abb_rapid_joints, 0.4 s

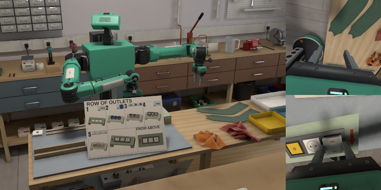R joints 82 18 -83 111 84 -97 96, 464 14 122, 1 0 -100, -7 -100 0, 54. L joints 85 88 -71 115 -84 102 -67, 436 501 212, 1 -1 -100, 100 -8 1, 64. Torso joints 597. Base. Camera 2071 -631 942, -84 37 -39, 41 91 0
T_ROB_R: MoveAbsJ [82.3,18.2,-82.9,111.3,83.9,-96.9,96.4], vmax, fine, tool0;
T_ROB_R: g_MoveTo 53.6;
T_ROB_L: MoveAbsJ [85.0,88.3,-71.4,115.0,-84.1,101.7,-67.3], vmax, fine, tool0;
T_ROB_L: g_MoveTo 63.9;
Set_torso [597.5];
Set_base [0.0,0.0,0.0];

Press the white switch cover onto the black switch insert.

T_ROB_R: MoveAbsJ [81.7,18.3,-83.0,110.7,84.1,-96.7,96.3], vmax, fine, tool0;
T_ROB_R: g_MoveTo 42.6;
